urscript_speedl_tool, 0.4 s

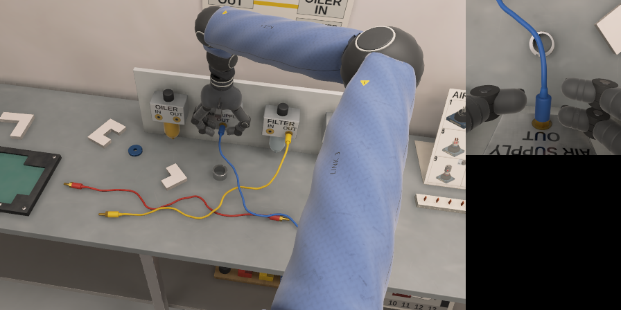R -6 851 845, 0 100 0, -99 0 15, 31, tips 0 -27 158, 15 26 160, -15 26 160. Base. Camera 1883, 3 75 66, 100 -3 0

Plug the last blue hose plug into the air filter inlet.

speedl(in_tool([0.119, -0.136, -0.062, 0.00, 0.01, 0.50]), a=5)
rq_move(203)
set_thumb([0.000, 0.000, 0.000])
set_index([0.000, 0.000, 0.000])
set_middle([0.000, 0.000, 0.000])
set_base([0.000, 0.000, 0.000])
